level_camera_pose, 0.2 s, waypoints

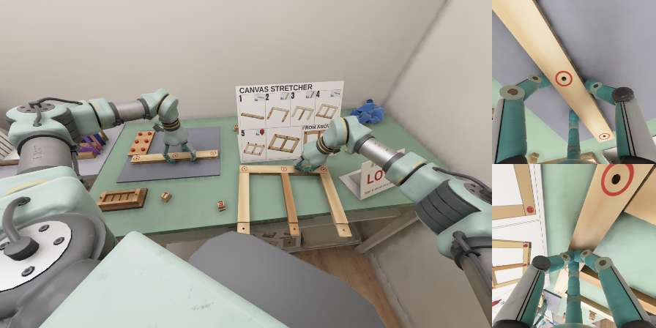R 209 538 466, -29 93 25, -23 18 -96, 0, tips 0 -6 146, 4 3 146, -5 3 147. L -267 544 532, 0 100 0, -9 0 100, 64, tips 0 28 148, 39 -23 147, -40 -23 147. Base. Head 27 48. Camera 1421, 0 75 66, 100 0 0
R552635366471593525477518404000t500500500i500500500m500500500 L433636383500600500491500600064t500500500i500500500m500500500 B500500500 E500500

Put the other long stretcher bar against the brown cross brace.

R552635366472593524477518404048t500529478i464479463m537479462 L433636383499600501490499600040t500476492i488515498m512515497 B500500499 E499499
